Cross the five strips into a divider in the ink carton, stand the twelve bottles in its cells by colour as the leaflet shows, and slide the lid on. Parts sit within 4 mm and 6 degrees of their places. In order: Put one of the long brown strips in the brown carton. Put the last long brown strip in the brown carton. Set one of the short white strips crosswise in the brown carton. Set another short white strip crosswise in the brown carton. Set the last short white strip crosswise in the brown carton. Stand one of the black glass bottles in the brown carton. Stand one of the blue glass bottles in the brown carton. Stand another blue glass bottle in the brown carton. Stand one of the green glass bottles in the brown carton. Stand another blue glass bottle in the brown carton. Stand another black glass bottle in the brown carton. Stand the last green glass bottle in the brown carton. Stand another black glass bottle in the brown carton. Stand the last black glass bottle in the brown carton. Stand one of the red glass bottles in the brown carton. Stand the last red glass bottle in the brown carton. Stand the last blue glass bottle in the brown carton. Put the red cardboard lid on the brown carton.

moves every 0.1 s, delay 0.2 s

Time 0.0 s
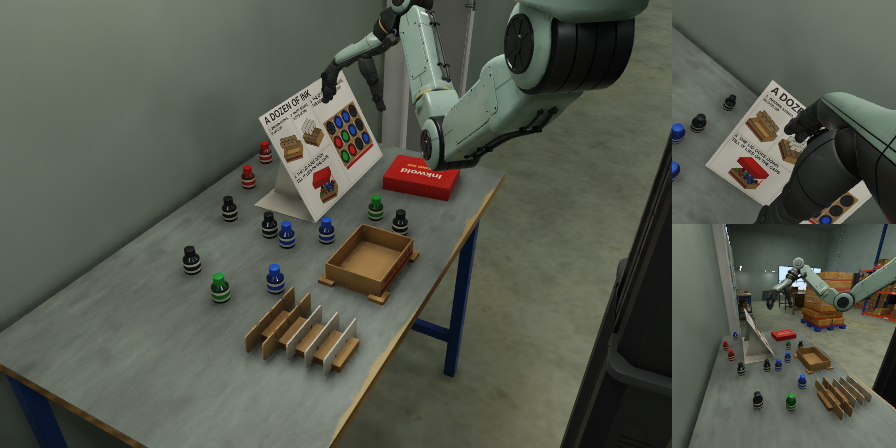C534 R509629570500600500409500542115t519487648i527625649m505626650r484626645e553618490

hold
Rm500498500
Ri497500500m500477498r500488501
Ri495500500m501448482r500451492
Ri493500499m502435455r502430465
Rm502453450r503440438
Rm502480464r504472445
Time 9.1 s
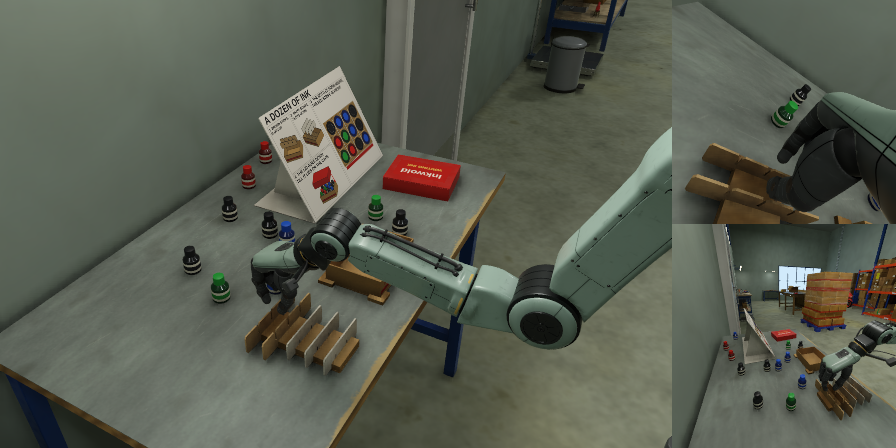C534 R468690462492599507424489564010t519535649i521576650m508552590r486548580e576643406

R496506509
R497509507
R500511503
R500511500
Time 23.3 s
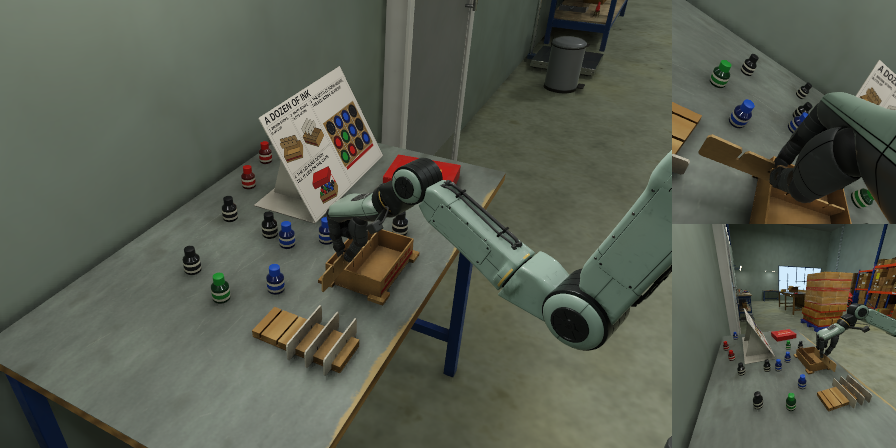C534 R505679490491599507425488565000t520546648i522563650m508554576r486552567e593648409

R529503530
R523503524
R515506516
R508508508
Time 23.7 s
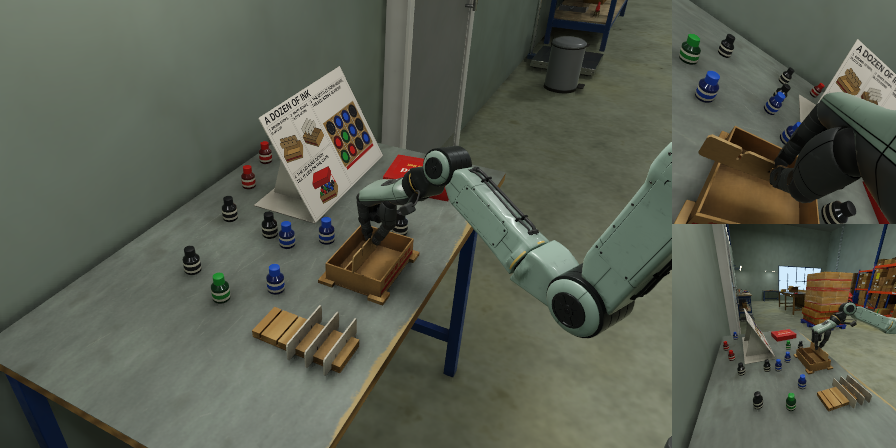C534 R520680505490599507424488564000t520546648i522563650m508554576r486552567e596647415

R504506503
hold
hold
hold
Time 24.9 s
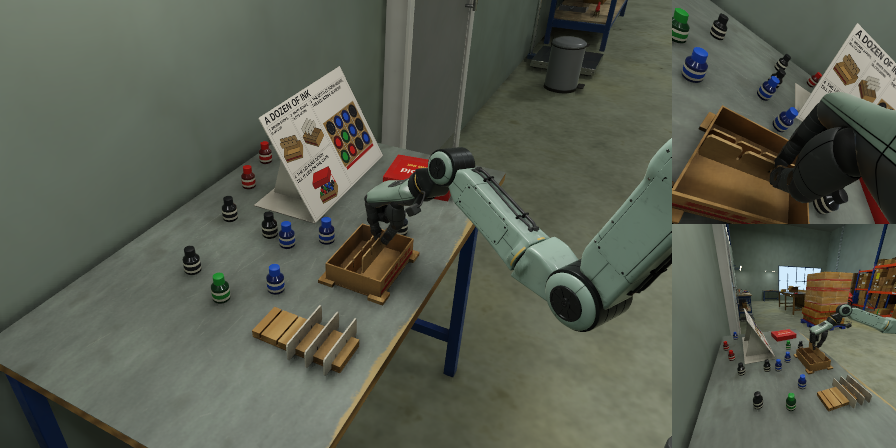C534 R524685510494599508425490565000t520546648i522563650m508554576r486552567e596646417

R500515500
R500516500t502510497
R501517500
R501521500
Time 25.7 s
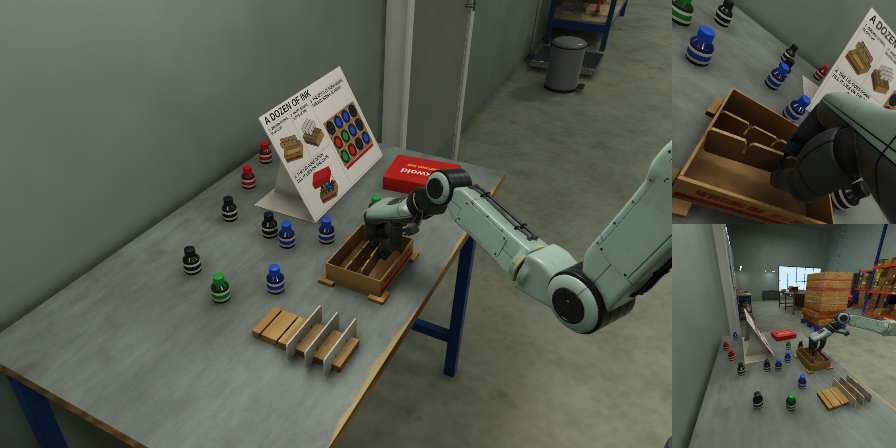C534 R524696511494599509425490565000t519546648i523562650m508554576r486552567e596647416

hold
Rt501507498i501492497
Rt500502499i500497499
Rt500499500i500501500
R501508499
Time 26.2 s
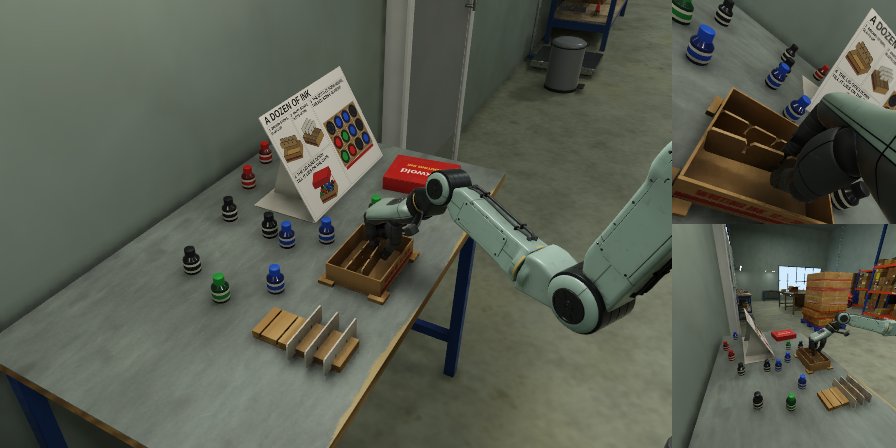C534 R524696511494599509425490565000t519546648i522562650m508554576r486552567e596647416

Ri500501500
Rt500499500i500501500
Rt501497500i500503500
Rt501494500i499509499m500500503r500498503
Ri499508500m500499510r500497509
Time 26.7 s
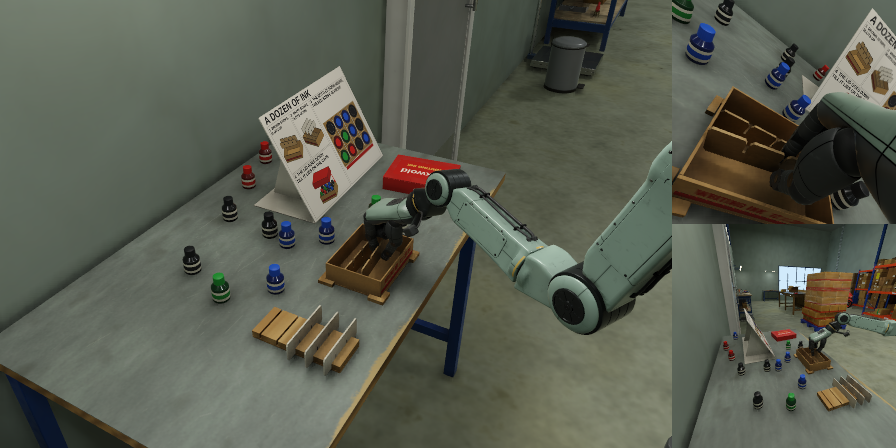C534 R524696511495599510425490565000t518544648i522564650m508554575r486552567e596647416

Rt500497500m500499509r500498508
Rt500501500m499500515r500499508
Rm499500514r500500507
Rm499501514r500499505
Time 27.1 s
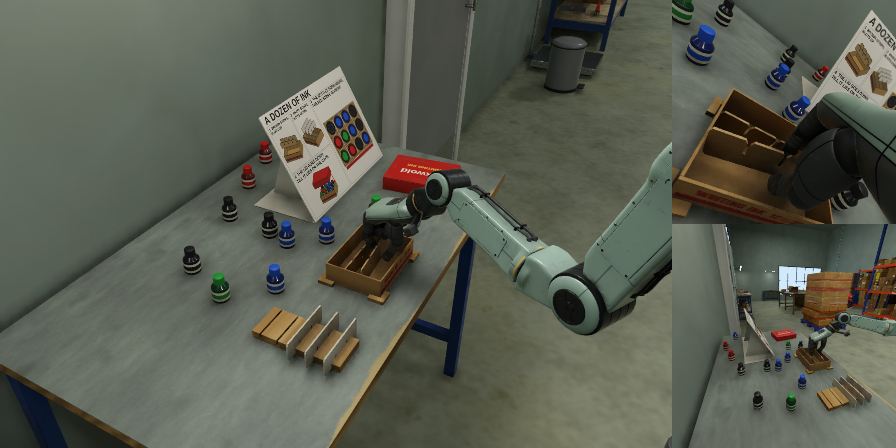C534 R523695511494599510425489565005t519539648i521573650m508553580r486549575e596647416

Rm499503514r500500502
Rm500503513
Rm500504512
R500509501m500504512
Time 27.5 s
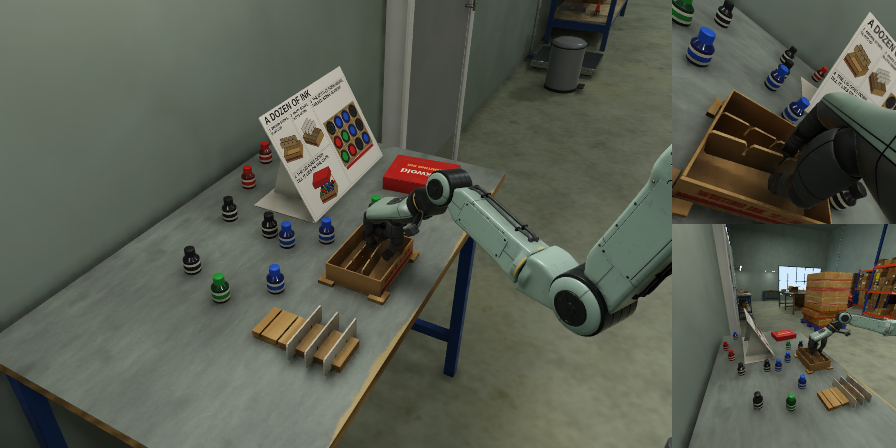C534 R524695510494599510425489565002t519540648i521573650m508551587r486548580e596647415

R500504501m499505512
R499500500500500498500
R499497499504500496500m499504509
R498495498506499496500m499503507
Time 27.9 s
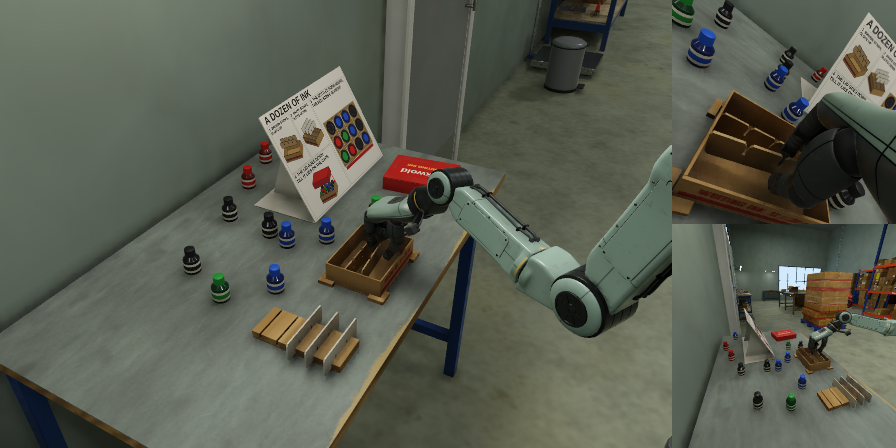C534 R524694510495599510425489565003t519540648i521573650m508552593r486549580e597647415

R499494497506499496500m500500504
R500495497505500498500m500499498
Rm501498495
Rm501497492
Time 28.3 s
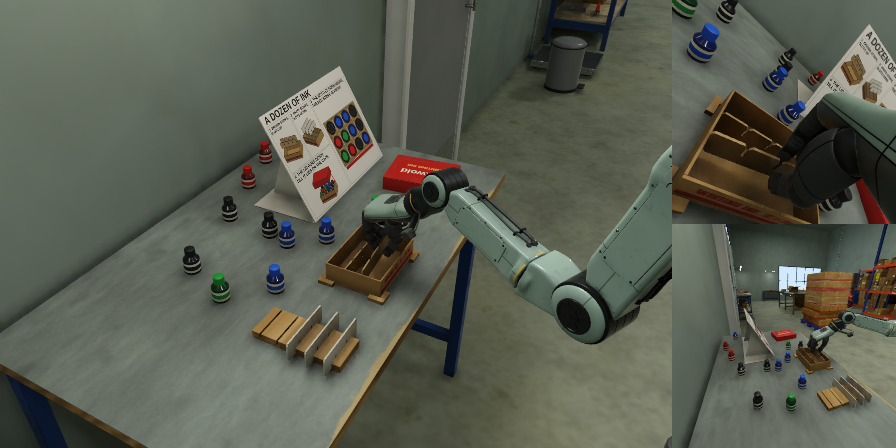C534 R524691509500598519424488564004t519540648i521573650m507555601r486549580e597648412

Rm500498492
hold
R500497501
R500492501502500501500
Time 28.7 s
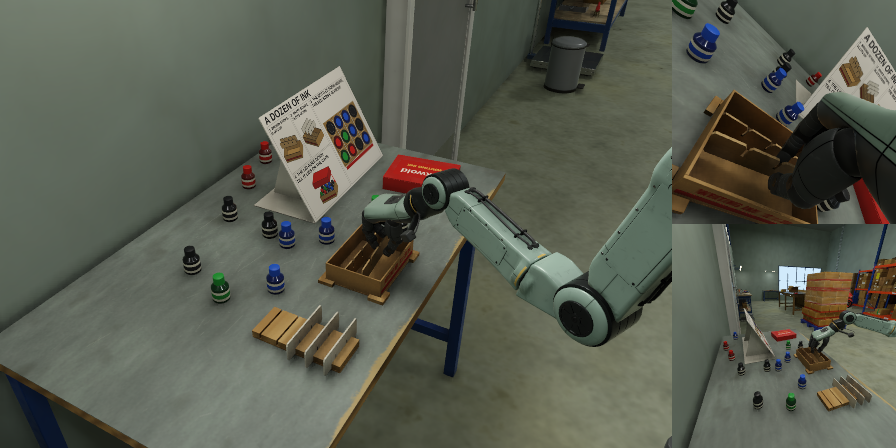C534 R524691509500598520424487564003t519540648i521573650m508552592r486549580e597648411

R500493501502500502500
R500498500
R500500500
hold
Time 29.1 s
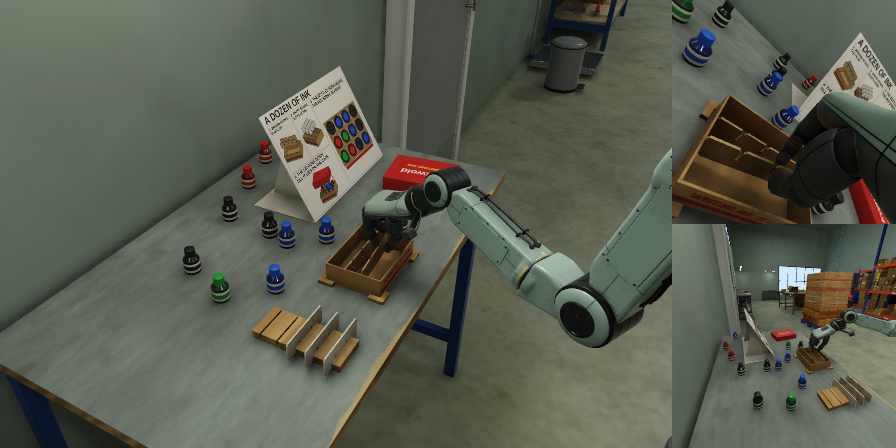C534 R524689510498598522424485563003t519540648i521572650m507552590r486549580e598648410

hold
Rt500503500i500496500
R500501500t500504500i500495500
Rt500504500i500495500
R500501500t500504500i501495500
Rt500504500i501495500
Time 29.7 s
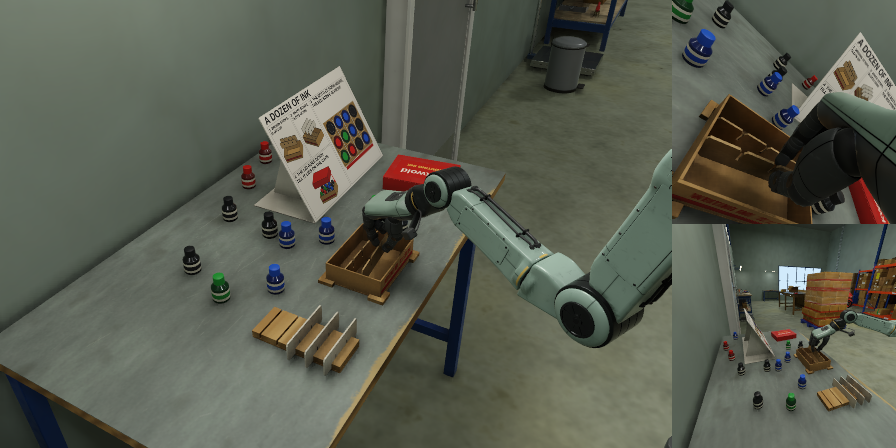C534 R524689510498598522424485563000t519543648i522569650m507552590r486549580e598648410

Ri501495500
Rt500499500i500498500
Rt500503499i500495498m500500498r500500499
Rt501507497i501491496m501500496r500500496
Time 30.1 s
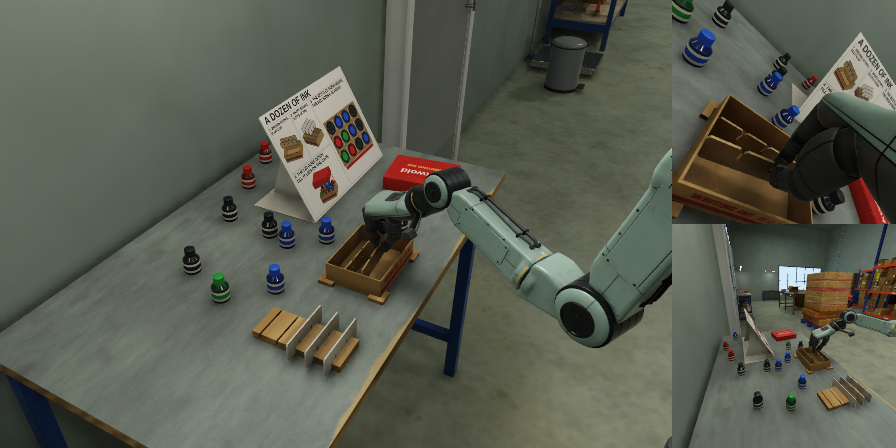C534 R524689510498598522424484563000t519546649i522565651m507552590r486549580e598648410

Rt501512496i501492496
R500500500i501495497m500500496r500500496
R500499499t502511497i501496498m500500496r500500497
R500498500i501496498m500500496r500500497
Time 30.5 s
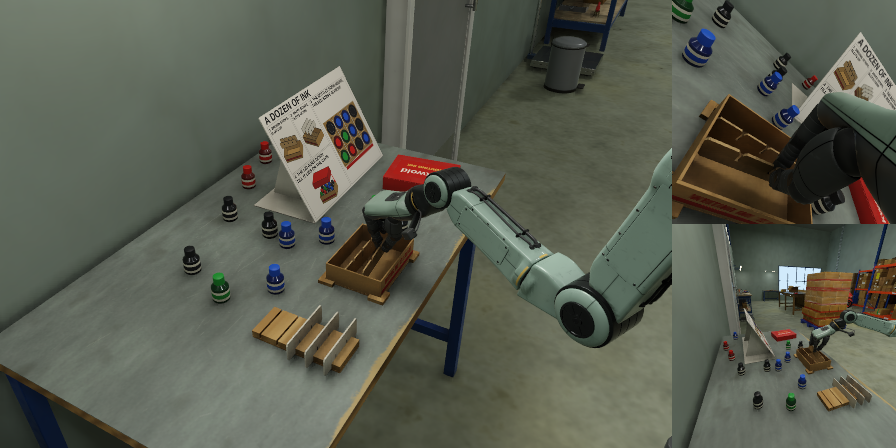C534 R524689510498598522424485563000t519544649i523561650m508552586r486549576e598648410

R500498500i501496498m500500496r500501497
hold
Ri500496498m500500496r500501497
hold
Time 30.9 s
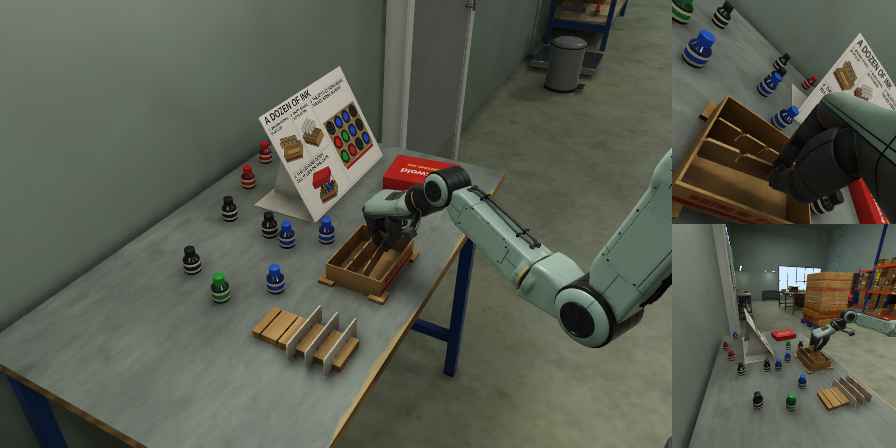C534 R524688510498598522424485563000t519544649i523561650m508552581r486549572e598648410

Ri501496498m500500497r500501497
Ri501496498m500501498
R500498501498500500500
R500495502494500500500m500502498r500501499
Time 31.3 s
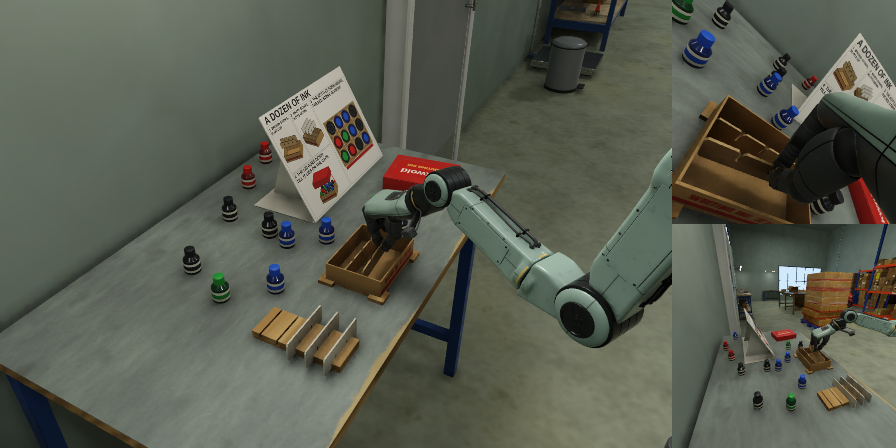C534 R524688509498598522424485563000t519544649i523561650m508552578r486550569e598648410

R500493503491500500500
R500492504490501500500
R500493504491501499500
R500494503493500499500
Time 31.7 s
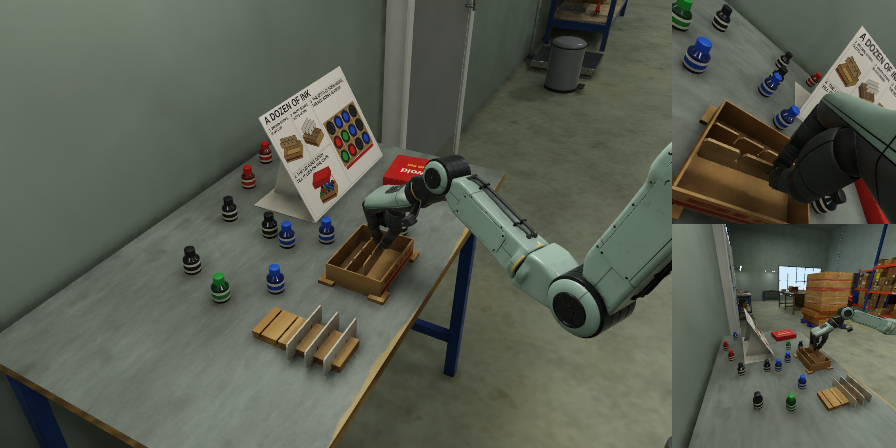C534 R524686510498599512424491565000t519544649i523561650m508554575r486551568e596647414

R500496502496500500500
hold
hold
R499500499499501500500
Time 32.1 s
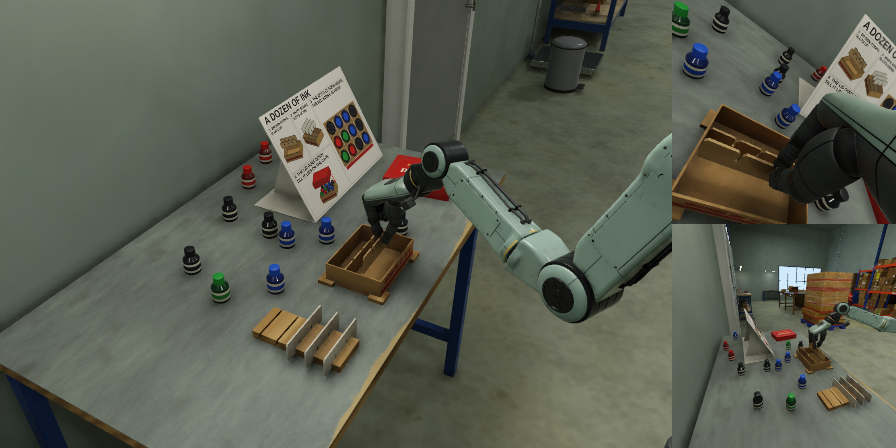C534 R524684511499600504425497566000t519544649i523561650m508554575r486552568e593645420

R499501499
R499502500499500500500
R500501500
Rt502512496i500497498
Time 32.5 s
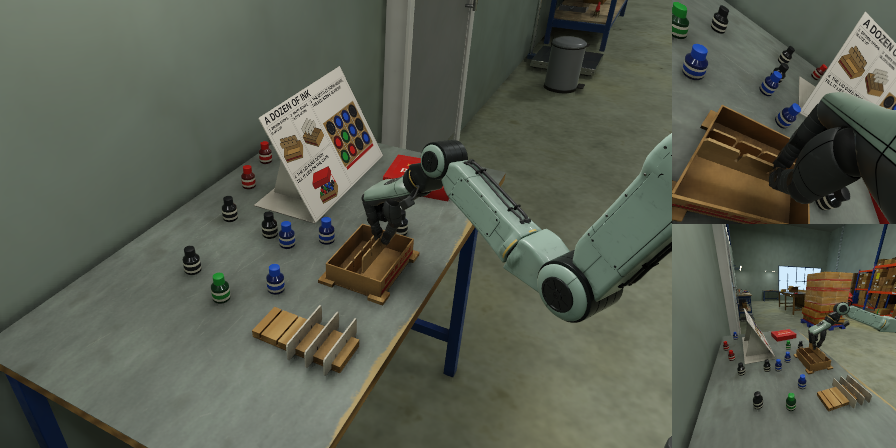C534 R523685510499600502425497567000t519544649i523561650m508554575r486552568e593645420

hold
hold
R501504500501500500500
R501508500
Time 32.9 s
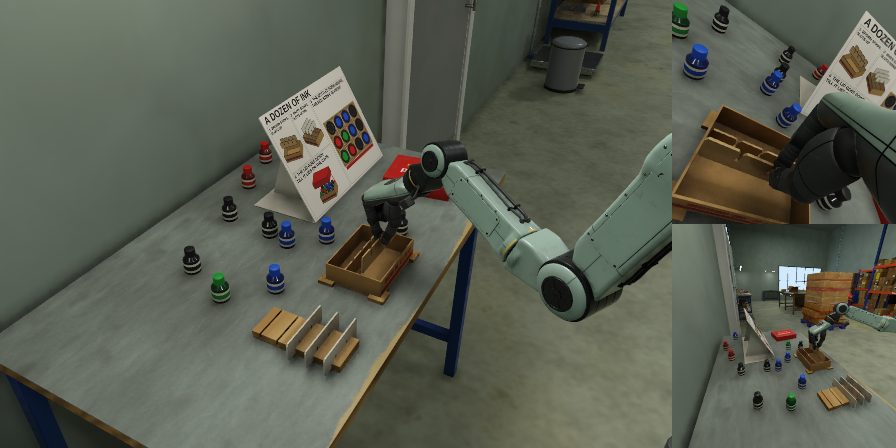C534 R523685511499600502425498566000t520544649i523561650m508554575r486552568e593645420

R500511500501500500500
R500513500
R500516500
R500517500
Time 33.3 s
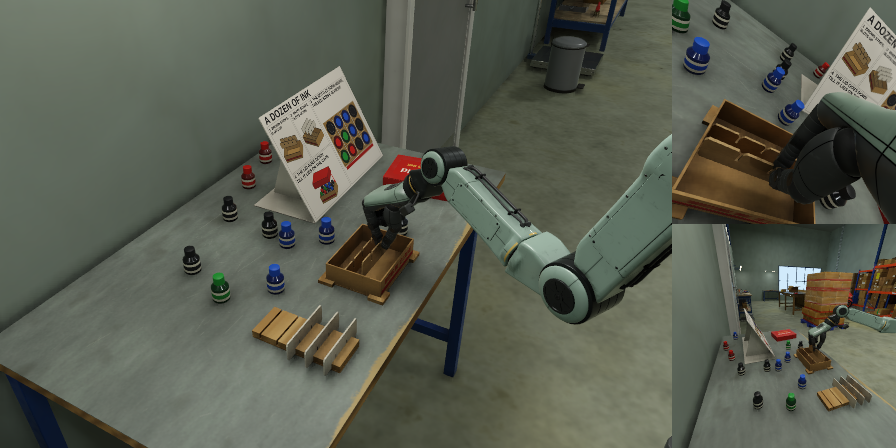C534 R524689511499600503425497566000t520544649i523561650m508554575r486552568e594645419

R500517500
R501514500
R501508500
hold
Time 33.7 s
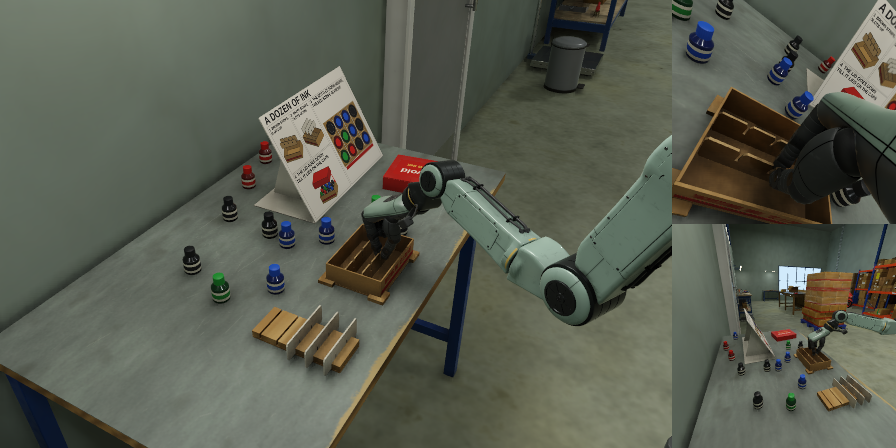C534 R524696511499600503425497566000t520544649i523561650m508554575r486552568e594645419

hold
Rt502509498i500498499
R500501500t501503499i500499500
Rt500499500i500501500
hold
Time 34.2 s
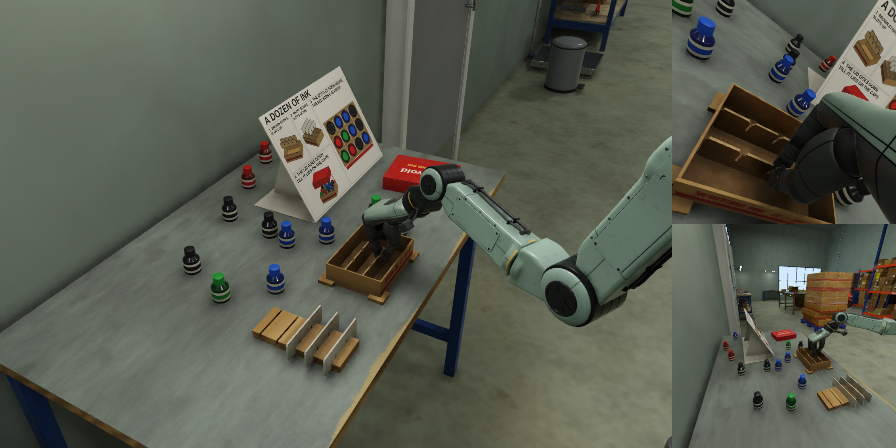C534 R524697511499600504425497566000t520544649i523561650m508554575r486552568e594645419

Rt500499500i500501500
Ri499503501
Rt501499500i499506502
Rt500495499i498512501m500499504r500499503
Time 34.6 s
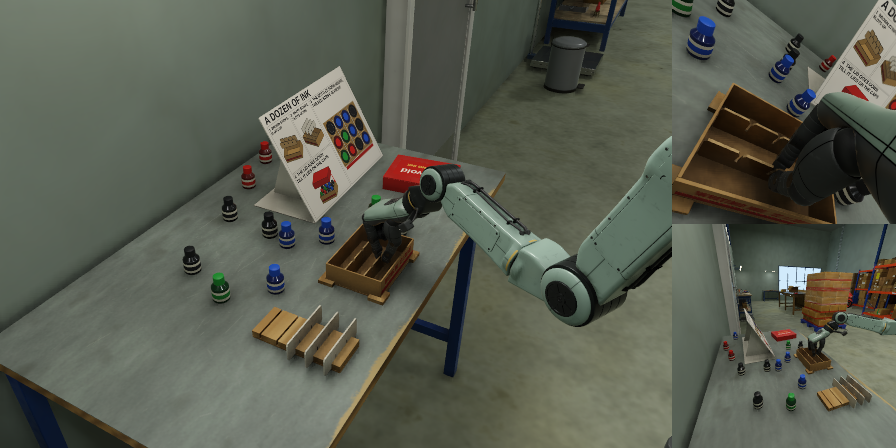C534 R524697511499600504425497566000t519541649i523560650m508554575r486552568e594645419

Rt500493499i498513500m500498508r500498507
Rt500496500i499508500m500498509r500497508
Rt501500500i500503499m500500505r500498507
Rt500502501i500499500m500501504r500499505
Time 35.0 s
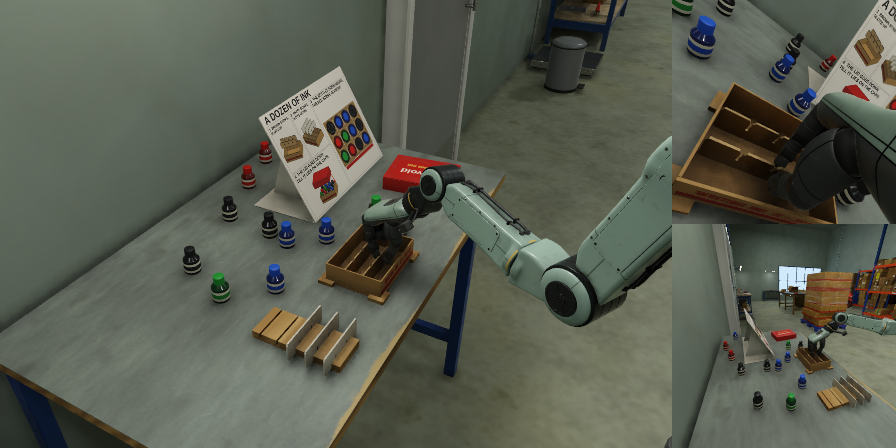C534 R524697511499600503425497566005t519537648i521569651m508553579r486550571e594645419

Rt500503500m500500503
Rt500503500m500500503r500500502
Rt500503500m500500503
hold
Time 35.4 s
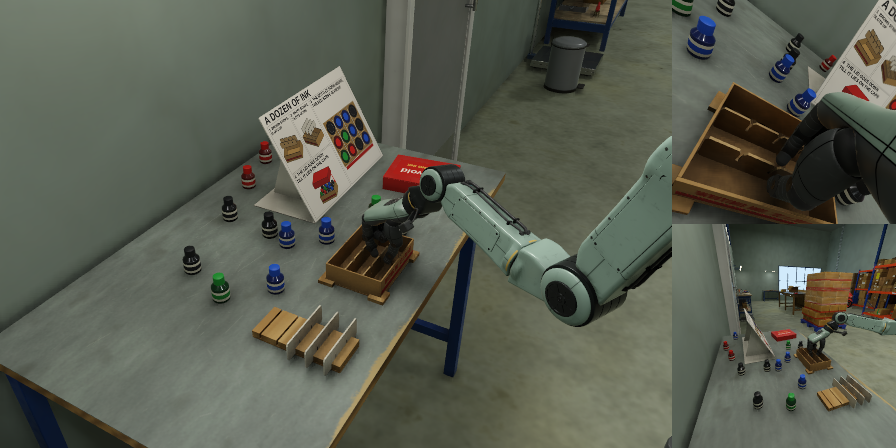C534 R524697511499600503425497566006t519537649i521572651m508553586r486548579e594645419

Rm500500502
R500499500t500499500i500501500
R500491500i500502500
R500482499
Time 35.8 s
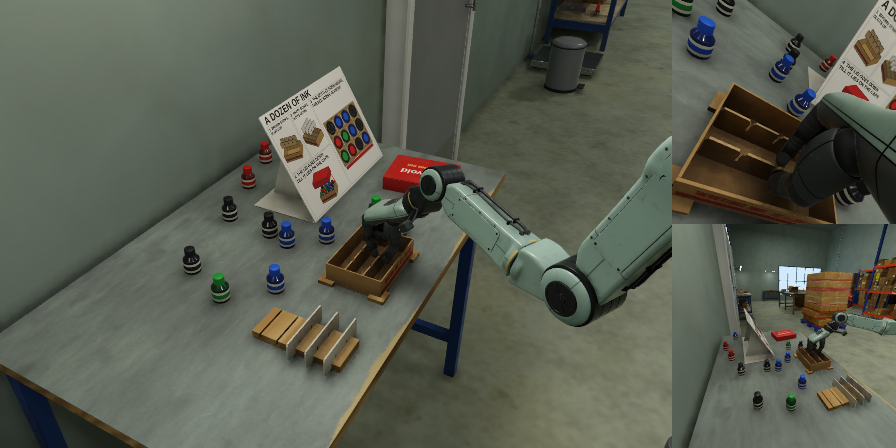C534 R524697511499600503425497566003t520540649i521572651m508553589r486548579e594645419

R498479497
R495480492
R487484482500500501500
R480489472
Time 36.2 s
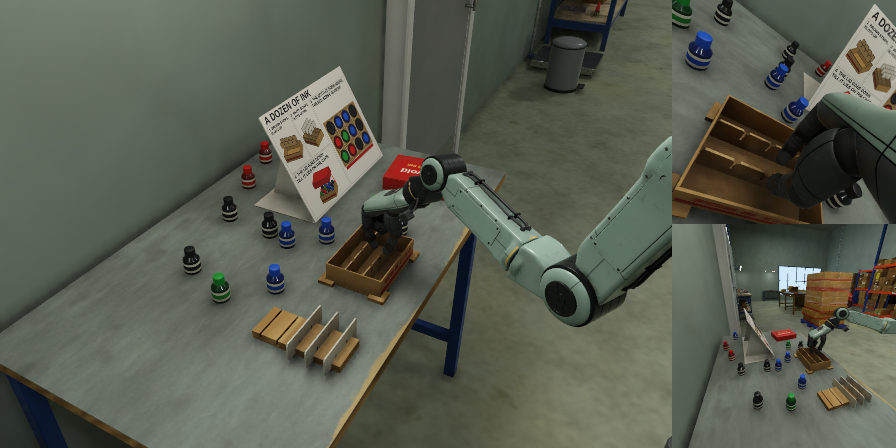C534 R523690510499600504425497566005t519539649i521574651m508553590r486548579e594645419

R475495464501500501500
R472499459
R471502457500500502500
R470502457500499502500
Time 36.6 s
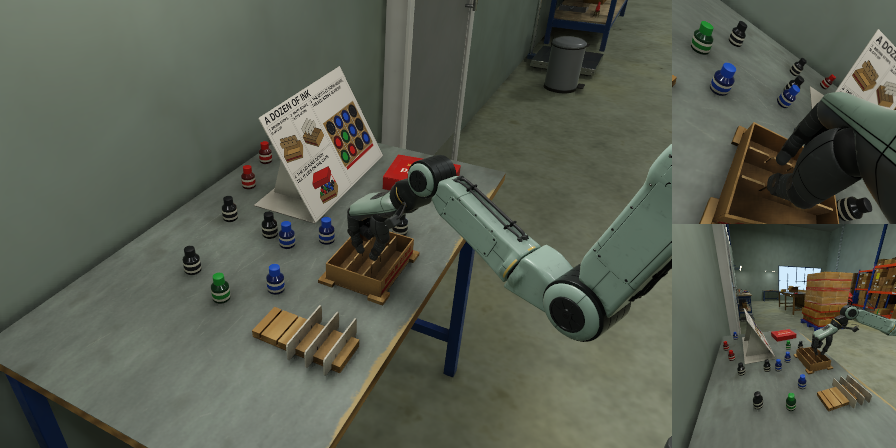C534 R514686496497600505425495566005t519539649i521574651m508553590r486548579e594647413

R470502458500499502500
R471502457501500502500
R471503457501500502500
R471503458
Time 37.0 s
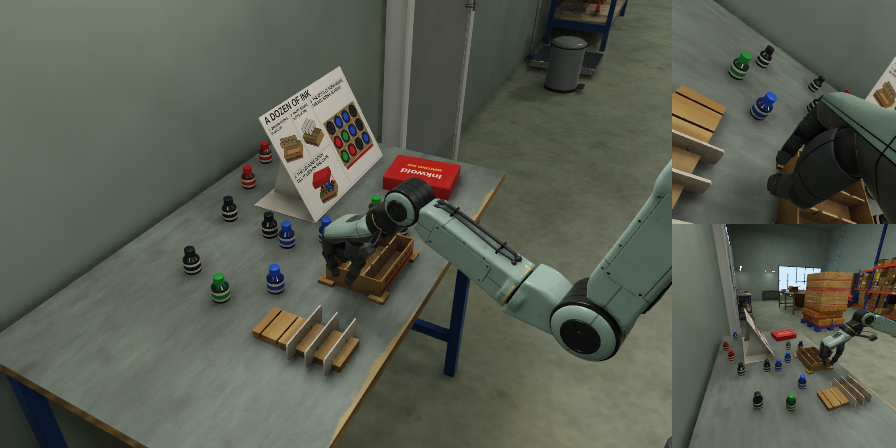C534 R500686477495600506425492566005t519539649i521574651m508553590r486548579e594649405

R473503460500499502500
R476503465
R482506474
R488506483
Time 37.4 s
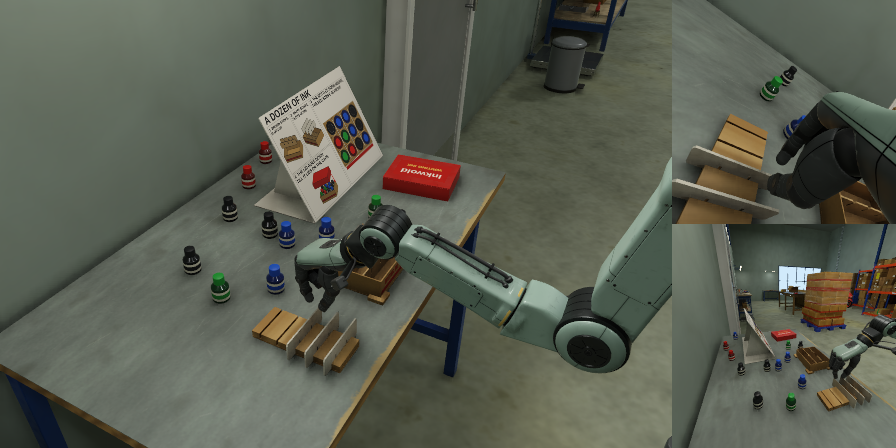C534 R487688459493599507425490566005t519539649i521574651m508553590r486548579e593649400

R494504492
R499501498
hold
hold
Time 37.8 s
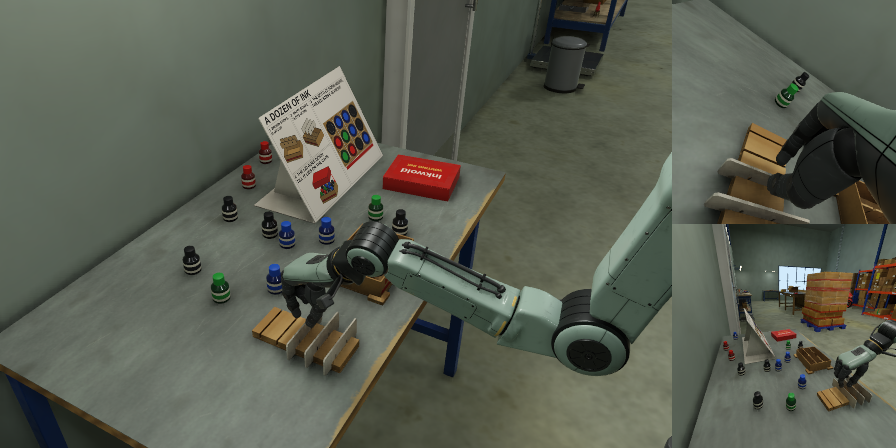C534 R483690453492599507425490566005t519539649i521574651m508553590r486548579e591649398

R500507500
R500513500
R500515500
R501514500
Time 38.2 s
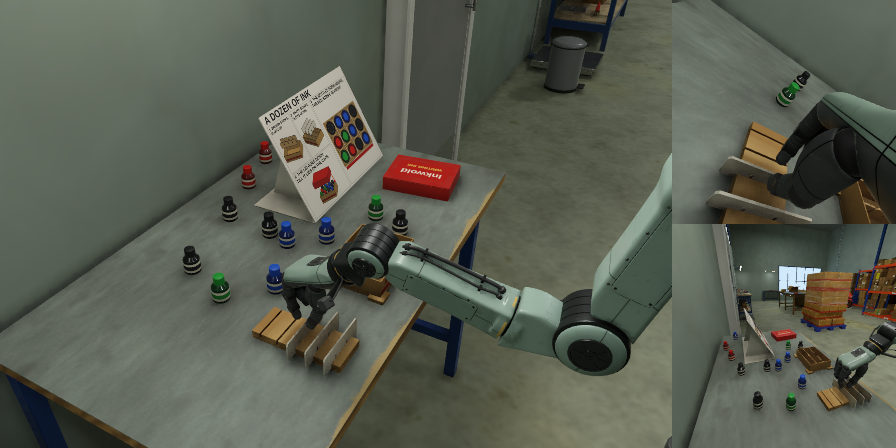C534 R483692453492599507425490566005t519539649i521574651m508553590r486548579e591649398

R501508500
hold
hold
R500501500t500503500i500497500
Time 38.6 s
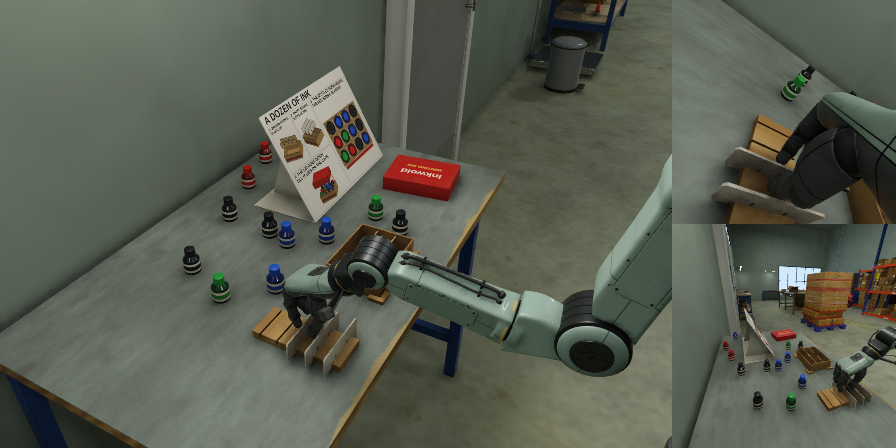C534 R483696453492599507425490566005t519539649i521574651m508553590r486548579e592649398

Rt500506500i501494500
Ri501493500
Rt500505500i501493500
Rt500505500i501493500
Rt500505500
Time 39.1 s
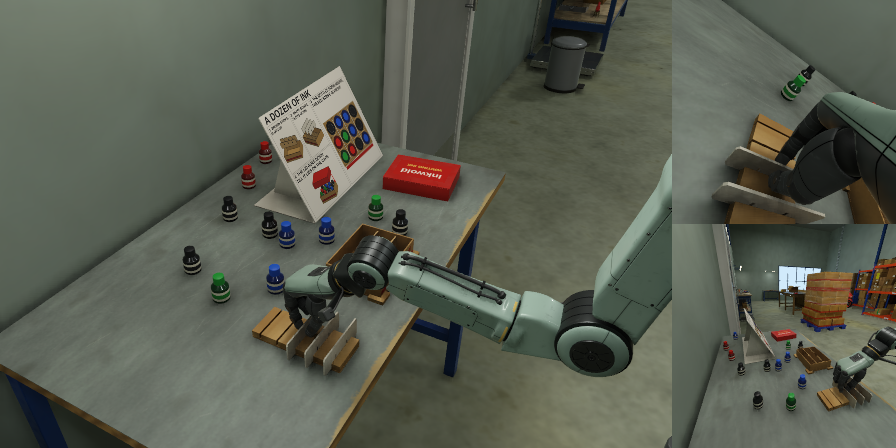C534 R483697453492599507425490566000t520544649i522569651m508553590r486548579e592649398

Rt500501499
Rt501507497i501492497m500500498r500500499
Rt502513495i502487495m500499496r500500496
Rt502517494i502485494
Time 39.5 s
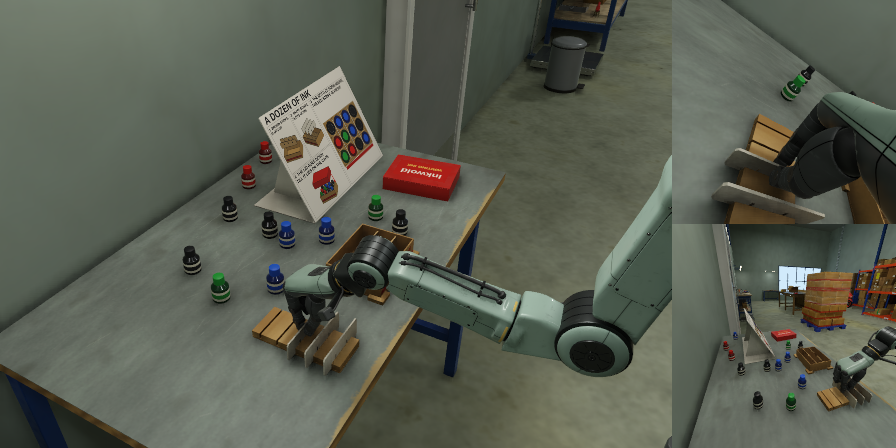C534 R483697453492599507425489566000t519546650i523564651m508553590r486548579e592649398

Ri502487495m500500496r500500496
R501499499i502488495m500500496r500500497
R501491499m500500496r500500497
R501482500m500500496r500501497
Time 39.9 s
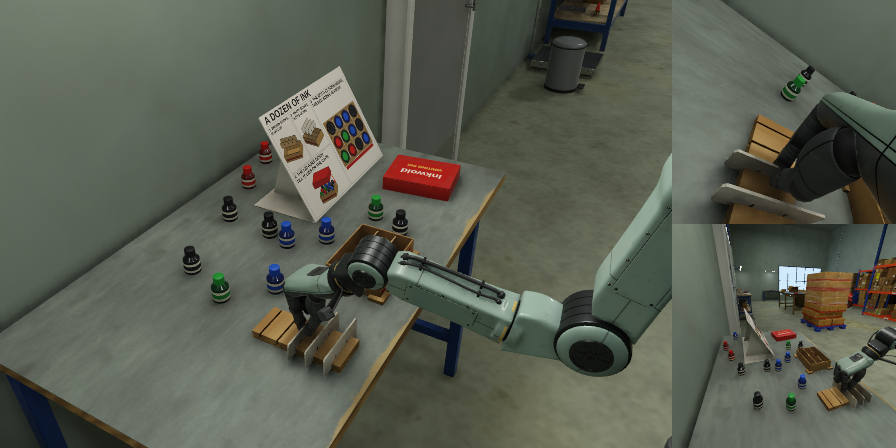C534 R483697453492599507425489566000t519545649i523561650m508552585r486548575e592649398

R504479505500501501500m500500496r500501497
R507483511500503500500
R511487518500508499500m500500497r500501497
R513489523500513500500
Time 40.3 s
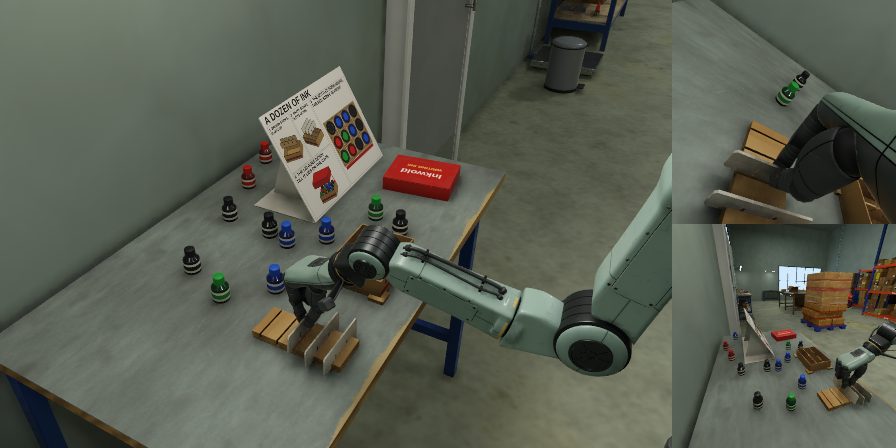C534 R484691454491599507426489566000t519545649i523561650m508552580r486549571e592649398

R514490524500516500500i502489496m500501498r500501498
R514491523500518500500
R513492522501519500500m500502499r500502499
R513492522501519499500
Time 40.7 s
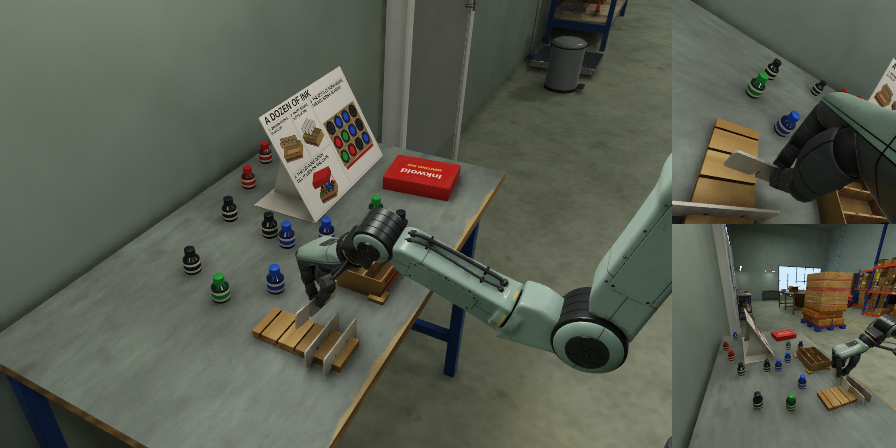C534 R489685463493599508439489578000t519545649i523561650m508553577r486550569e591649399

R513492522500519499500
R513492523500519499500
R513492523500518499500
R513492522500518499500
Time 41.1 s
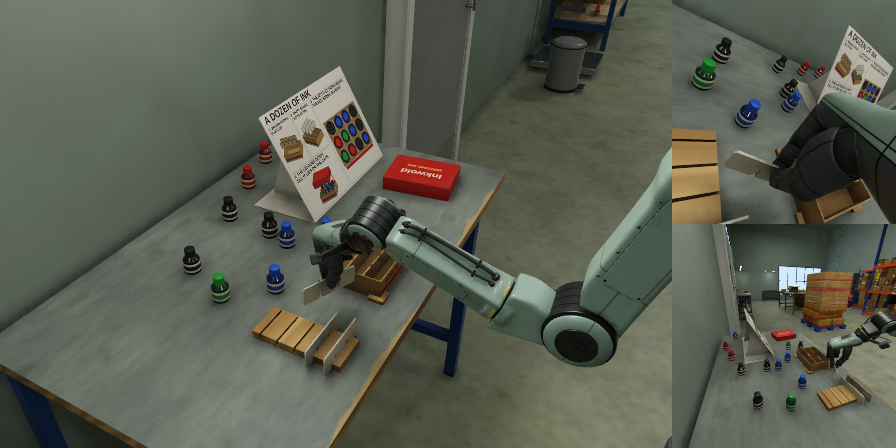C534 R496682473495599510464489593000t519545649i523561650m508554576r486552568e588648402

R513492522501519500500
R513492523501519500500
R513492523500518499500
R512492522500518499500
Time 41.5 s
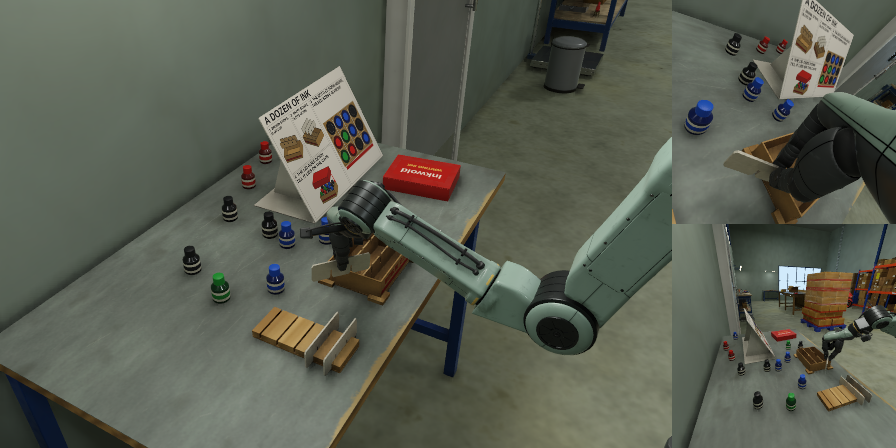C534 R502678483498599511492489599000t519545649i523561650m508554576r486552568e582646406

R513492523500519499500t503518494i501490496
R513491523500519499500
R513491522500518500500
R513492523500518500500
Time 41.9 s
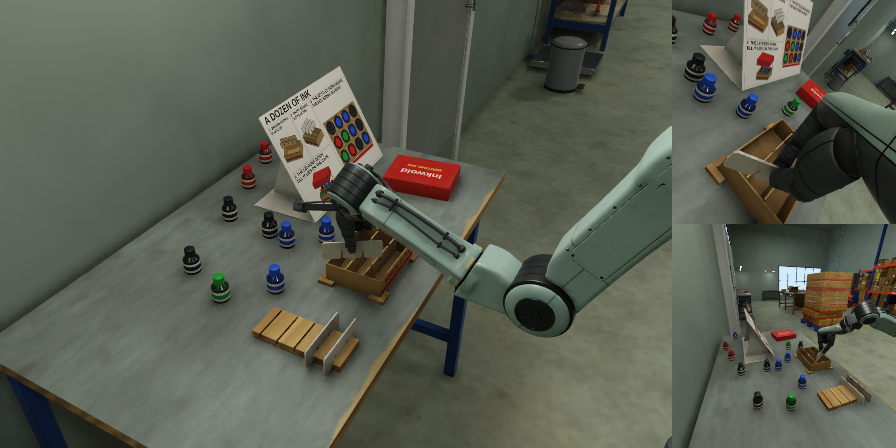C534 R508675493502599510520489597000t519545649i523561650m508554576r486552568e575642412

R513496523500518499500
R514500523500518499500
R512511519500517499500
R509520515500515500500
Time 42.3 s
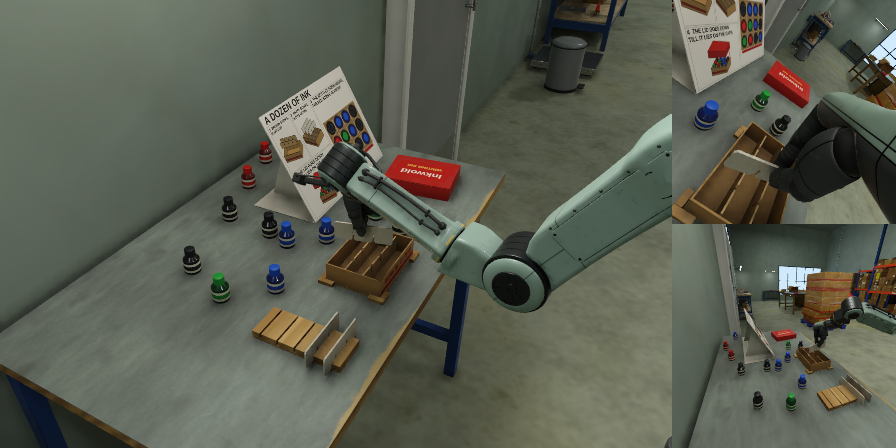C534 R514672504505599509547490588000t519545649i523561650m508554576r486552568e569637420

R505522509501509500500
R502519504501504500500
R501512500
hold
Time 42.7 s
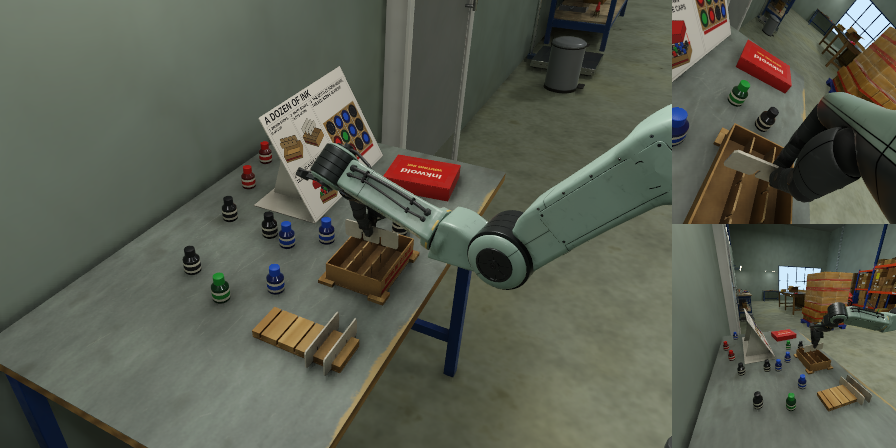C534 R518679510507599508565489576000t519545649i523561650m508554576r486552568e565632426

Rt505518494
hold
hold
R500502502498500501500
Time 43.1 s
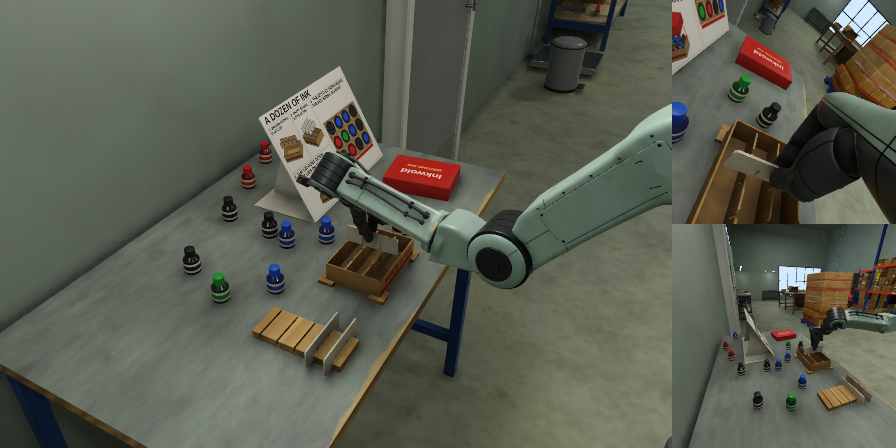C534 R518682510507599508565489575000t519545649i523561650m508554576r486552568e565632426

R500503503495500502500
R501503503495500503500
R501503502496500503500
hold
